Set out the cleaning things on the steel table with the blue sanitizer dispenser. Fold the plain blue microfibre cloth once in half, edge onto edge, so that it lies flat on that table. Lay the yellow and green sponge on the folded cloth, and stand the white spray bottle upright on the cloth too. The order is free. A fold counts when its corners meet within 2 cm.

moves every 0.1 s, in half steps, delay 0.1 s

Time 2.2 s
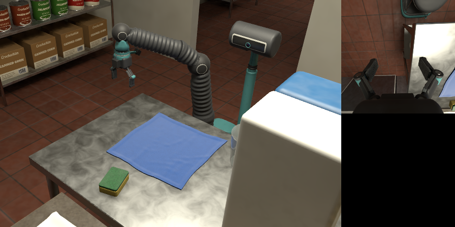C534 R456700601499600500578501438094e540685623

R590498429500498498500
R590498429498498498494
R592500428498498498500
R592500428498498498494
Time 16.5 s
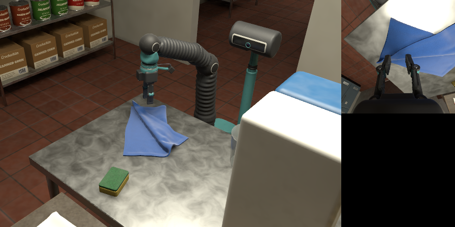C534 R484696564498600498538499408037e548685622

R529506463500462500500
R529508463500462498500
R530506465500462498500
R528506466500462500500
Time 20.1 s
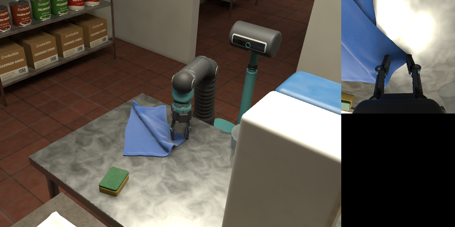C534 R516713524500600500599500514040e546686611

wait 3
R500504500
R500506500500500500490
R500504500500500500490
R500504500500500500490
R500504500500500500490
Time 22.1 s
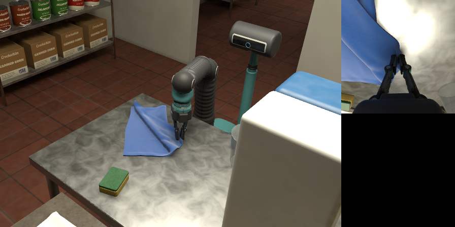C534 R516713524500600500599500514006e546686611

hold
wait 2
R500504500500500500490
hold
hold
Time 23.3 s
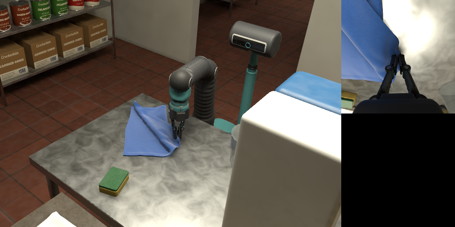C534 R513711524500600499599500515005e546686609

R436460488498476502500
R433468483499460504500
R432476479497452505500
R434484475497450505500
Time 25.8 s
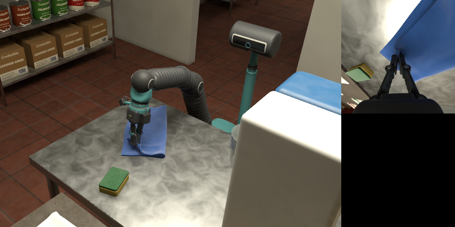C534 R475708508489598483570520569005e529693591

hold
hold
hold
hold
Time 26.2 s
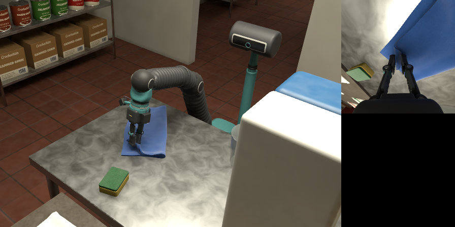C534 R475708508489598482570520568021e529693591

hold
hold
R498500498
R485500487493502506500
R475496477486502509500
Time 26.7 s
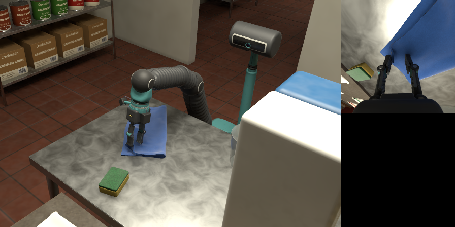C534 R475708508489598482570521568034e529693591

R475474477482504512500
R482450481484504509504
R498436492486510503500
R511438496484516493514
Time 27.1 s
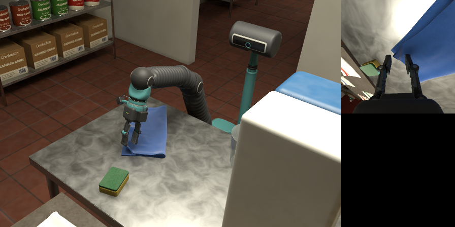C534 R470703503482594472570532564034e528693590

R513454481476530484500
R500478459467544478524
R491490445464552473500
R488492443462552473535
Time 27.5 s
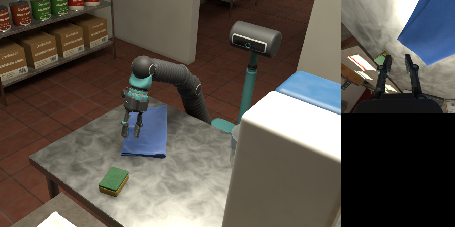C534 R471694499483591461584534542034e526695588

R488492441462552473500
R491490445460552473520
R488492443460552473500
R489494445462550475508
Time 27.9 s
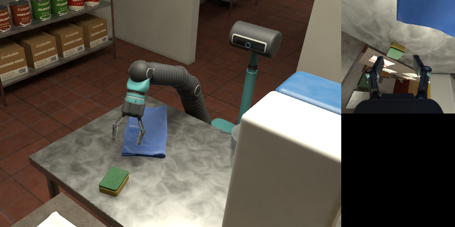C534 R469692488483583446597523505071e526695588

R487510446469542480500
R488526449476530484500
R488538462486516493500
R491538475
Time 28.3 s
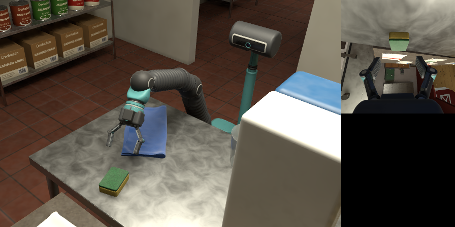C534 R467694476475571434594502467084e527695587

R496524489498502500500
hold
hold
hold
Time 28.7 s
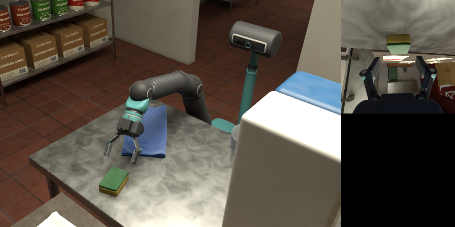C534 R465699472474569433593500464084e528695587

hold
R499514494
R495528487500498500500
R494542479
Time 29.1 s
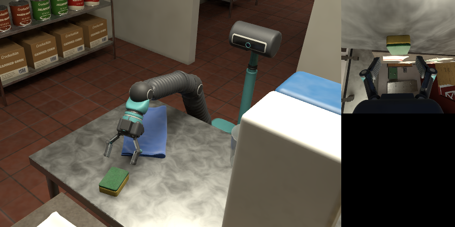C534 R465701472474569433593500464084e528695587

R494546479
R494542481
R493532485
R496518491
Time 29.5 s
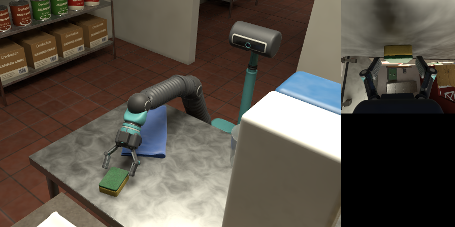C534 R464709467475569433594500465084e527695586

hold
hold
R500500502500500500463
hold
hold
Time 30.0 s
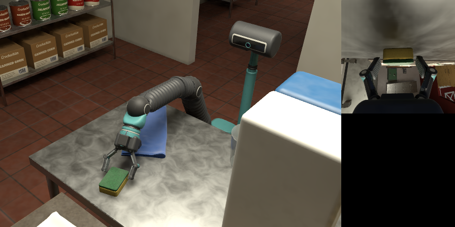C534 R464711467475569432594500465084e527696585

hold
hold
hold
hold
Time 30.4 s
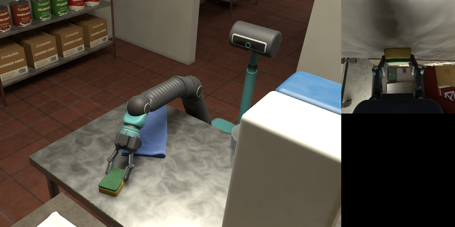C534 R464711467475569432594500465050e527696586

hold
R501484506
R503464516
R510448539500496500500
R519446562500492500500
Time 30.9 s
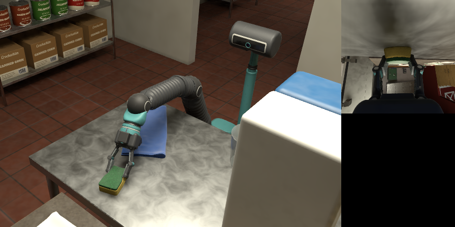C534 R464707468475569432594500465049e527695586

R526462587500488500500
R529482600502486500500
R530494608502486498500
R530496608502484498500
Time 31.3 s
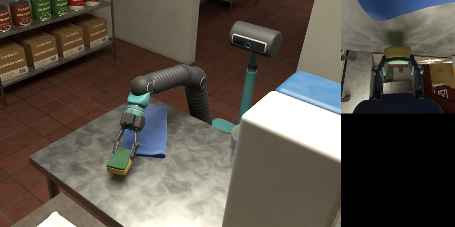C534 R468700482479569431596500471049e533689600

R530496608502484500500
R532496606502484500500
R532494606502484500500
R529498604502484500500
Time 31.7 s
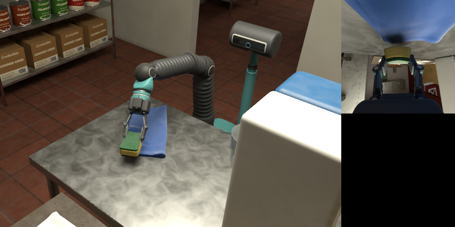C534 R475699507488569429599500483049e544685617

R527512591502486500500
R522526569502488500500
R512538530502492500500
R504540499
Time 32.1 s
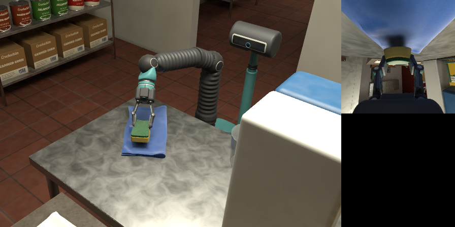C534 R481701526495569428600500493049e555685628

R500536488
R499524496
hold
hold
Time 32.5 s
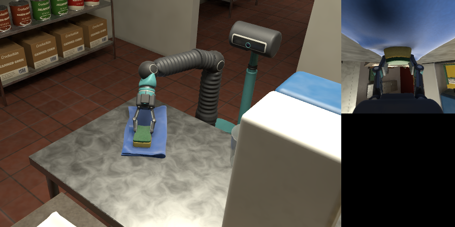C534 R482708525496570428600500495049e556685629

R500502498
hold
R500502500
R500502500500500500531
hold
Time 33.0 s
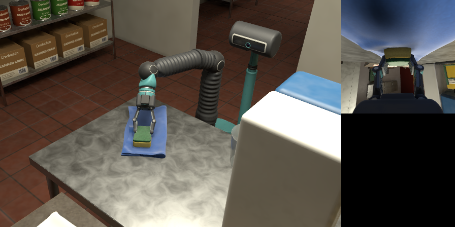C534 R482708525496570428600500495049e556685629

hold
hold
hold
hold
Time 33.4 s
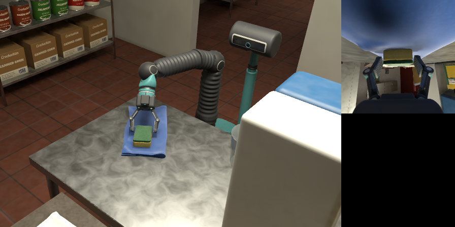C534 R482709525496570428600500495080e556685629

R499492504
R500482508
R501468514
R502456520
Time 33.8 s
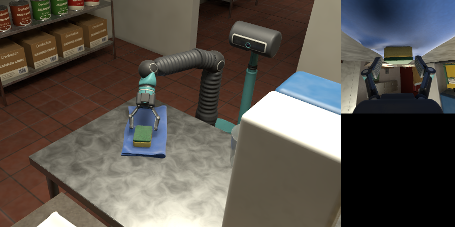C534 R481706526496570428600500495080e556685629

R501448524
R500450522
R511460512
R528472496498500498500
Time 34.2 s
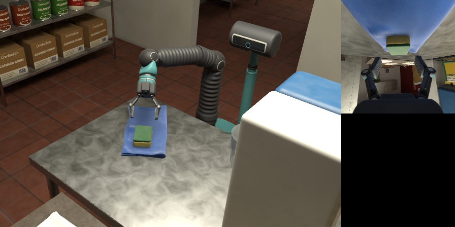C534 R482696531496570429600500495080e556685629

R553474481494502499500
R576470470492504502500
R593464465490504502497
R598460462488504500500
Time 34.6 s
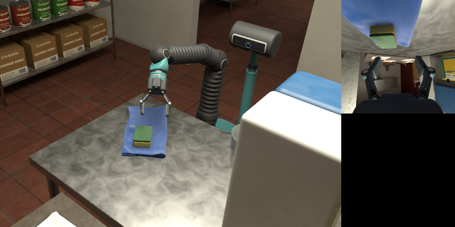C534 R494690526494567426600501493080e560685633

R600460459488502500500
R602460459488502500500
R602460459488502500500
R602460459488504500500
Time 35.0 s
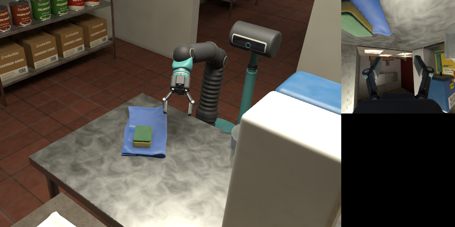C534 R512683519492561422600501490077e561686642

R602460459488504500497
R604460461488502500500
R604460459488502502500
R601460457488502502500
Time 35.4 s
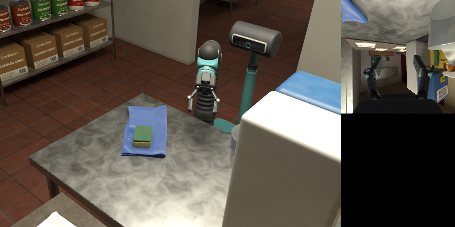C534 R536674510489554417599501487074e555686644

R601460457488502500500
R602460459488502500500
R602462459488504500497
R602462459488504500500
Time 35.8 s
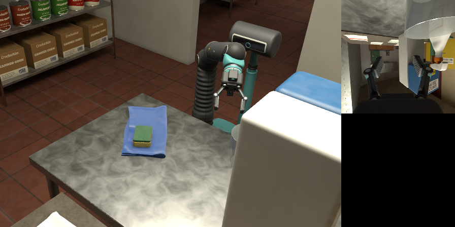C534 R557665501485547413599501484074e550685636

R602460459488502500496
R602460459488502500500
R601460457486502501500
R601462457486502503500
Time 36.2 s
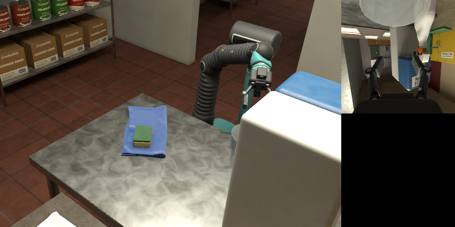C534 R579657493483540410598500481070e553685621

R597464456488504502500
R591466455488504502500
R566478452
R527496454494500501497
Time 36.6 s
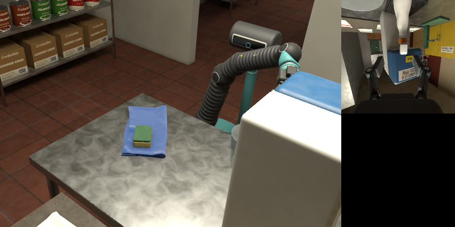C534 R597650485480533408598500479070e566688604

R500506461
hold
hold
hold
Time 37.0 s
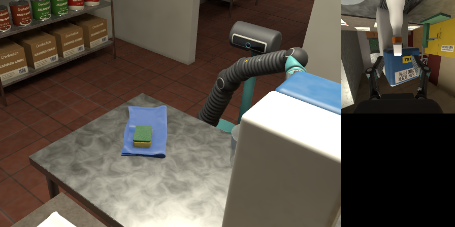C534 R600650478480531407598500479068e570691596

R498500500
hold
hold
hold
R497506484
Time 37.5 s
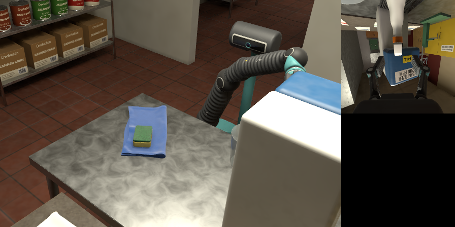C534 R600650478480531407598500479067e570690597

R493510467
R490516449502502500500
R487516444500502500491
R488520439500502500500
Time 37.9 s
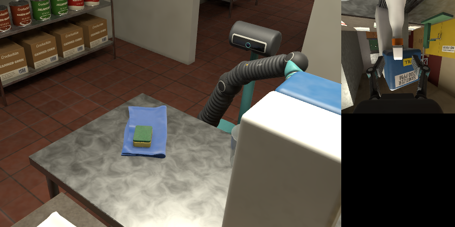C534 R599652472479531407598500478067e571692592

R487518446500502500485
R490516453
R491510465
R494504481
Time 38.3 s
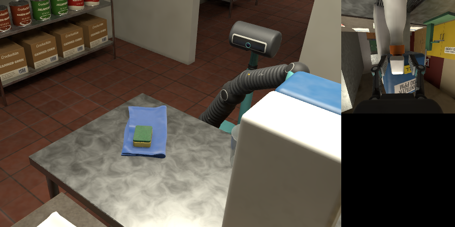C534 R596656459478532408597500477053e574697581

hold
hold
R500500500500500500460
R500500500500500500460
R500500500500500500460
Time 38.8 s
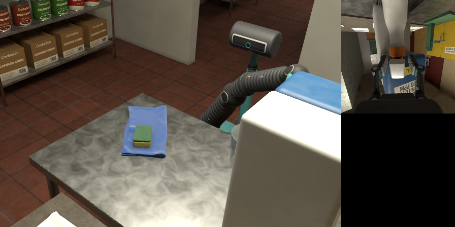C534 R596657458478532408597500477052e575698579

hold
R500500502500500500460
R500500500500500500469
R500500500
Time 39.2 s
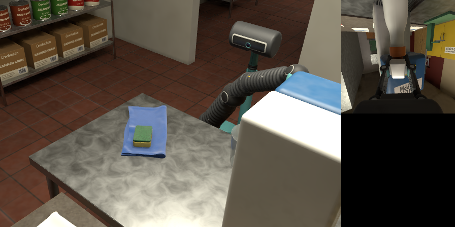C534 R596657458478531408597500477024e575698579

hold
hold
hold
R503488514496500501500
R505474524492500502500
